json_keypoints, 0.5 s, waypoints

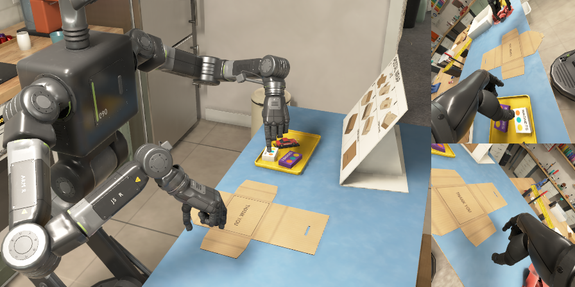R 415 -160 100, 0 0 -100, 91 42 0, 40, tips 15 8 125, 15 84 125, 6 44 74, -10 40 66, -21 39 59. L 426 286 95, -3 3 -100, -36 93 4, 44, tips 16 -7 125, 16 -89 128, 6 -44 73, -10 -40 66, -21 -39 59. Base. Camera 834 -1014 869, -36 79 -50, 92 39 -3
{"right": {"points": [415.1, -160.2, 220.3, 388.0, -172.7, 100.2, 442.9, -147.2, 100.4], "thumb": [15.2, 8.2, 124.6], "index": [15.5, 83.6, 125.4], "middle": [6.0, 43.7, 73.8], "ring": [-10.3, 40.0, 66.1], "little": [-21.0, 39.1, 59.3]}, "left": {"points": [429.6, 282.3, 214.5, 414.4, 315.9, 95.9, 437.6, 256.1, 93.4], "thumb": [15.5, -7.1, 125.2], "index": [15.5, -89.0, 128.0], "middle": [6.1, -43.6, 73.4], "ring": [-9.9, -40.3, 65.6], "little": [-21.2, -39.4, 59.0]}, "base": [0.0, 0.0, 0.000]}

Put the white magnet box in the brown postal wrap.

{"right": {"points": [405.1, -181.0, 235.8, 377.8, -193.5, 115.8, 432.6, -168.1, 115.8], "thumb": [14.4, 8.8, 124.6], "index": [15.5, 84.5, 125.4], "middle": [6.0, 43.7, 74.8], "ring": [-9.9, 40.2, 67.0], "little": [-20.8, 39.6, 59.5]}, "left": {"points": [416.8, 332.8, 212.3, 413.9, 368.8, 92.3, 419.8, 296.7, 92.3], "thumb": [15.4, -0.7, 124.8], "index": [15.2, -96.8, 125.4], "middle": [6.1, -43.6, 73.6], "ring": [-10.1, -39.7, 65.9], "little": [-21.0, -39.7, 59.5]}, "base": [-0.1, 0.0, 0.000]}
